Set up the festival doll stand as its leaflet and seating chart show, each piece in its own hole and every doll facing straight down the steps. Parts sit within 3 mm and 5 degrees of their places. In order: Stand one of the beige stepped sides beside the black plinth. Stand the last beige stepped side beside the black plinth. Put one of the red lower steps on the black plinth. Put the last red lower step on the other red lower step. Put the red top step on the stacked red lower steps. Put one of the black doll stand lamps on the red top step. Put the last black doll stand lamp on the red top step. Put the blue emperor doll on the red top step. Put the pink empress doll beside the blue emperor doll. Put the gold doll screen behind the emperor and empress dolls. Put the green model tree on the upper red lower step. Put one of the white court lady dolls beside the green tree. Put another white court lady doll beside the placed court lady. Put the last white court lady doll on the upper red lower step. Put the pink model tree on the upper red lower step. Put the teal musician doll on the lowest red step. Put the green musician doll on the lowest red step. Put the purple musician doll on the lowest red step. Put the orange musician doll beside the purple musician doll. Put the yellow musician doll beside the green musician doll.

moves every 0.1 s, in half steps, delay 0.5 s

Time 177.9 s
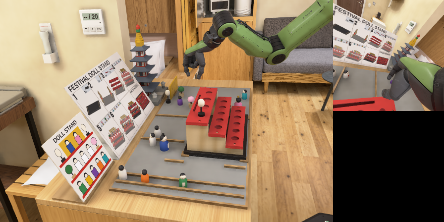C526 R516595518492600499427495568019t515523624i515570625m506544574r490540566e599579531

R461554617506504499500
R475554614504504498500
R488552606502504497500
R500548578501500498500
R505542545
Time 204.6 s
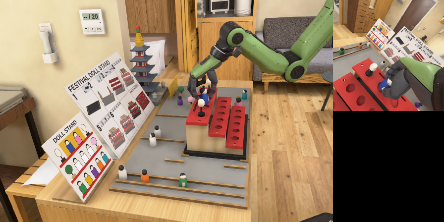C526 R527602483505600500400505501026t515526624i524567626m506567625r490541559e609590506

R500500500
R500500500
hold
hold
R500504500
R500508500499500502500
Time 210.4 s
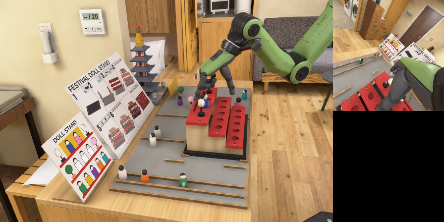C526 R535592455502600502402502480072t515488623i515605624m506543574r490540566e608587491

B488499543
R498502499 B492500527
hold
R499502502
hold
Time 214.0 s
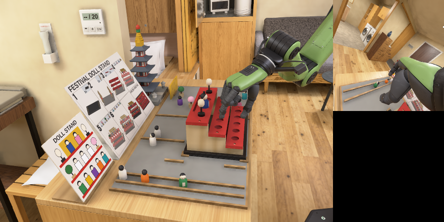C526 R537592432462592491418462457034t515514625i515582626m506543574r490540566e612588506

R538522526496448512500t500503500i500496500m501500500r500500499
R546536532499446502500t500499500i500502500m500500501r500500501
R550552544503448492500t499497500r500500501
R550560558505450486500t500498500r500500501
R545564572508456481500
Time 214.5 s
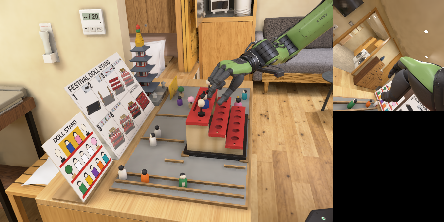C526 R532585441439573468449434445028t515517624i515576626m506543574r490540566e610578533

R540562583511462476500
R534554591512468472500
R529548600512472472500
R523540608515476471500
R520532616516478470500
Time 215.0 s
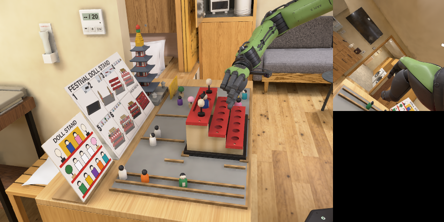C526 R544595450459572444479433428026t515519624i515575625m506543574r490540566e607557552

R517522621516482470500
R513514623518486471500
R509502625519490469500
R510492626520492468500
R514482624521492466500
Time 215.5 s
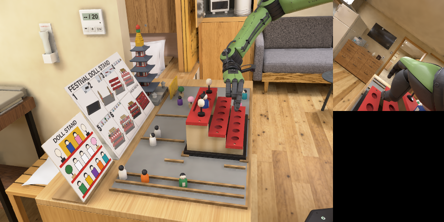C526 R554610477497584446488446416026t515519624i515575625m506543574r490540566e603540557

R519476620521496466500
R519476620522504464500
R520482616525514464500
R518516597524530473500
R518554573520544482500
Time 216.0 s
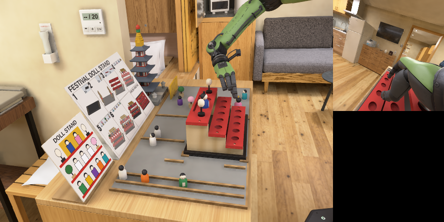C526 R559611509527588461485464408026t515519624i515575625m506543574r490540566e600531556

R514586539515552493500
R506596512512552501500
R501582498508544503500
R500560500506532502500
R500534500503518502500
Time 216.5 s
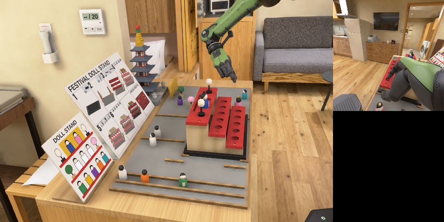C526 R564608535547584472470486406026t515519624i515576625m506543574r490540566e600530556

hold
hold
hold
hold
hold
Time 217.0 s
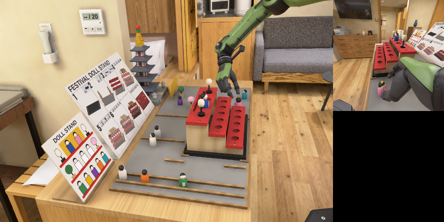C526 R566629540536585462433495426026t515519624i515576625m506543574r490540566e612540564

R502508494504494505500
R506518487509490508500
R511526484510492510500
R513530485506498509500
R512526486504502508500
R508518491
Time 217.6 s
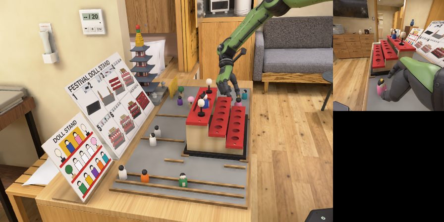C526 R566631540534586463433495426026t515519624i515576625m506543574r490540566e612540564

hold
R501504498
hold
hold
R500498500500500500500t500504500i500496500
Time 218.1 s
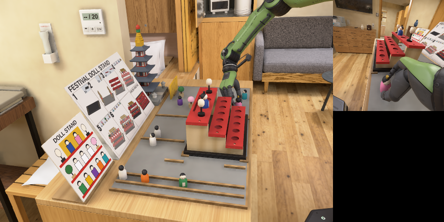C526 R568637536529590469436495424026t515519624i515576625m506543574r490540566e613541565

Rt500505500i500495500
Rt500505500
Rt500504500i500495500
Rt500504500i500495500
Ri500495500
Rt499500500i500498500
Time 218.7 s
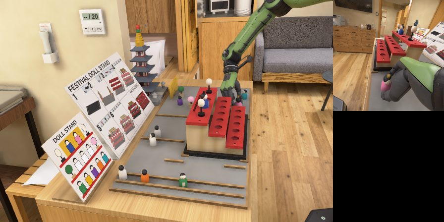C526 R568637536529591469436495424023t515520624i516574625m506543574r490540566e613541565

Rt500503499i500496499m500500498r500500498
Rm500500497r500500497
Rt500506499i500495499m500500497
Rm500500497r500500497
Rm500500497r500501498
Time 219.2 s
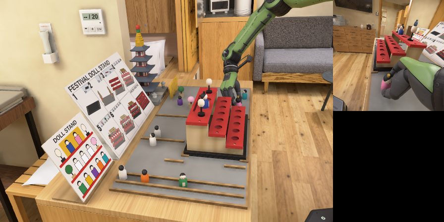C526 R568637536529591469436495424017t515525624i516569626m506543574r490540566e613541565

Ri500495499r500501498
R500488500500492500500
R497466501497478501500
R496438502494464498500
R496412502492450494500
R494398488488444492500
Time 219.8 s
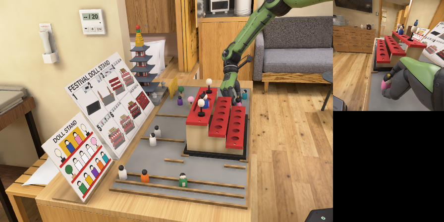C526 R568637536529591469436495424016t515525624i515568626m506543569r490541562e613541565

R490398462487442494500
R487420428488452496500
R484456397490472500500
R485488378491492506500
R488506373493506510500
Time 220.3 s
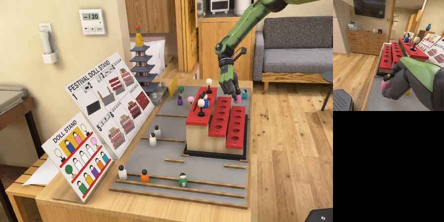C526 R568623537539589475460492409016t515525624i515568626m506543569r490541561e603532559

R488510373494516513500
R485508373494524515500
R484500372494530515500
R484492375493534514500
R479480382491538516500
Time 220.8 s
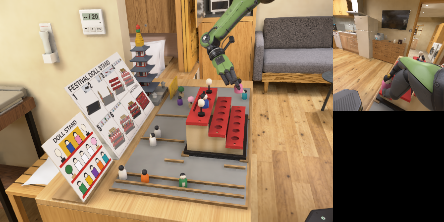C526 R564611514544587479486483402016t515525624i515568626m506543569r490541561e594525550

R474470390490542515500
R469460401491544513500
R466458419489544512500
R464458439490544510500
R463462458490544508500
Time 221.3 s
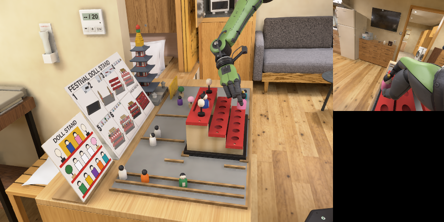C526 R560611485530590468470477407016t515525624i515568626m506543569r490541561e595525551

R462464471490542508500
R460466480490540508500
R459466489489540505500
R459466496491542503500
R457466502491546503500
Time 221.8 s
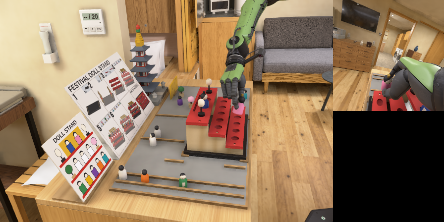C526 R550600460504589455440466428016t515525624i515568626m506543569r490541561e597530553

R455466513488552504500
R451470525486556503500
R449476535486558500500
R451484546485560497500
R455488554486562495500
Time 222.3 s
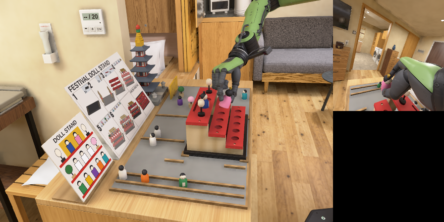C526 R539591457482585450420458457016t515525624i515568626m506543569r490541561e598536553

R461494560487562494500
R466500567487562494500
R475506568487562491500
R486512566488562489500
R500518560489560488500
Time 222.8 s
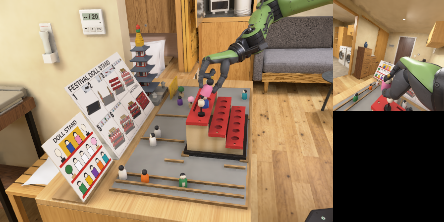C526 R527585465460580454410456502016t515525624i515568626m506543569r490541561e601547552

R512518557489560485500
R525520551489560485500
R534524545491560482500
R542530538492558480500
R546536529491556477500
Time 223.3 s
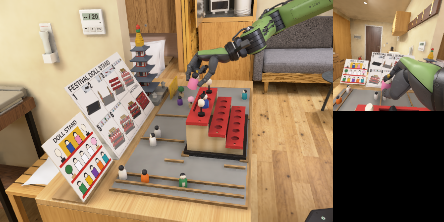C526 R519586482446579471422467554016t515525624i515568626m506543569r490541561e603558546

R537540516492542480500
R522544508495526487500
R508538503496512492500
R503524502
R502510501
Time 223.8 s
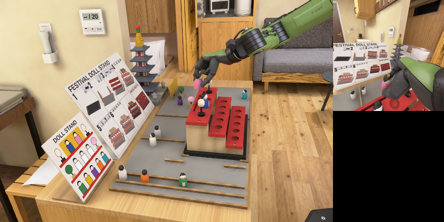C526 R528594495450586492461486591016t515525624i515568626m506543569r490541561e604571534

hold
hold
hold
hold
hold
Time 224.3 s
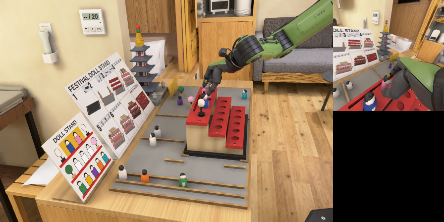C526 R532603497457590496476493597016t515525624i515568626m506543569r490541561e605575530

R500500500
hold
hold
R500504500
R502510501499502502500
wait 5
